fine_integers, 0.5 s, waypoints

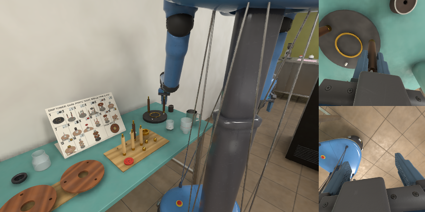R 296 -446 174, 0 0 -100, 0 -100 0, 94. L 570 214 130, 0 0 -100, -23 -97 0, 19. Base. Camera -678 364 662, 91 -8 -41, -8 -100 1
29556,-44558,17438,31409,-23,8,9400,57037,21430,12993,-31169,3635,31,1892,0,0,0

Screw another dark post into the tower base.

29510,-44570,17455,31405,-28,17,9400,57035,21472,11685,-31166,3670,-28,36,6,-8,-5
